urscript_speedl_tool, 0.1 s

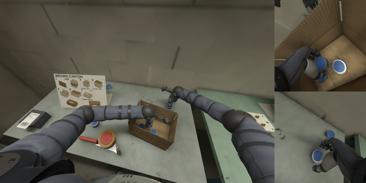R 281 670 477, -11 97 -24, 40 26 88, 76, tips 15 2 124, 21 92 125, 4 93 125, -13 93 121, -27 92 108. L 87 641 291, -11 96 -24, -39 -27 -88, 48, tips 16 -16 124, 21 -79 126, 3 -78 125, -13 -71 122, -27 -73 109. Base. Head 9 47. Camera 1496, 0 73 68, 100 0 0

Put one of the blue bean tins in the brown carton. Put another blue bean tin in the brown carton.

speedl(in_tool([-0.010, 0.007, 0.049, 0.00, 0.00, 0.00]), a=5) # right
rq_move(53) # right
set_thumb([0.000, 0.000, 0.000]) # right
set_index([0.000, 0.000, 0.000]) # right
set_middle([0.000, 0.000, 0.000]) # right
set_ring([0.000, 0.000, 0.000]) # right
set_little([0.000, 0.000, 0.000]) # right
speedl(in_tool([-0.006, -0.033, 0.104, 0.00, 0.00, 0.00]), a=5) # left
rq_move(167) # left
set_thumb([-0.013, 0.007, 0.009]) # left
set_index([0.000, 0.000, 0.000]) # left
set_middle([0.000, 0.000, 0.000]) # left
set_ring([0.000, 0.000, 0.000]) # left
set_little([0.000, 0.000, 0.000]) # left
set_base([0.000, 0.000, 0.00])
set_head([0.00, 0.00])
